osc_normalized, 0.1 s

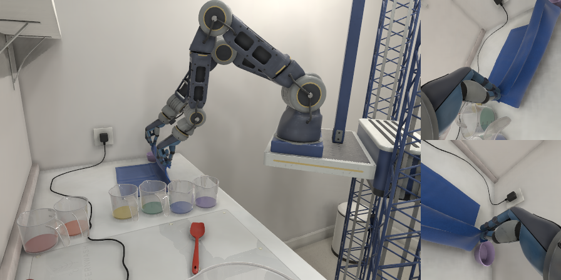R 839 15 114, 5 2 -100, 93 36 5, 0, tips 13 32 106, 22 41 105, 7 43 105, -8 36 47. L 659 218 115, 0 0 -100, -95 -30 0, 0, tips 11 -33 105, 17 -37 103, 6 -44 106, -9 -36 47. Camera 189 1112 494, 31 -91 -28, -95 -32 2

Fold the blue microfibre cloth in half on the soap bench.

[0.089, 0.075, -0.023, 0.020, -0.032, -0.008, 1.00, 0.000, 0.000, 0.000, 0.000, 0.000, 0.000, 0.000, 0.000, 0.000, 0.000, 0.000, 0.000, 0.089, 0.073, -0.026, 0.000, 0.000, 0.000, 1.00, 0.000, 0.000, 0.000, 0.000, 0.000, 0.000, 0.000, 0.000, 0.000, 0.000, 0.000, 0.000]
